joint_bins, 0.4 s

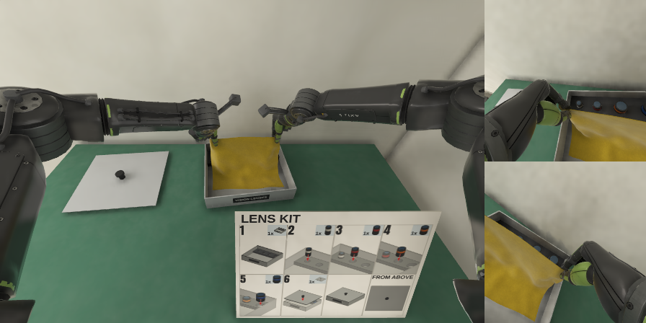R joints 105 29 -122 81 -105 41 -118, 631 -139 171, 0 7 -100, 100 9 0, 0, tips 11 42 125, 19 51 126, 6 45 63, -10 43 56, -22 42 51. L joints 99 20 -114 84 58 -66 119, 624 79 171, 16 -23 -96, -81 -58 0, 0, tips 12 -40 125, 18 -53 126, 7 -45 63, -10 -43 56, -22 -42 51. Torso joints 472. Base. Camera 105 -3 621, 68 -2 -73, -3 -100 0

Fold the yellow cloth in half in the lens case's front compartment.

113 116 130 99 137 119 112 0 128 128 128 128 128 128 128 128 128 128 128 128 128 128 128 119 118 122 99 130 144 118 0 128 128 128 128 128 128 128 128 128 128 128 128 128 128 128 127 128 128 128
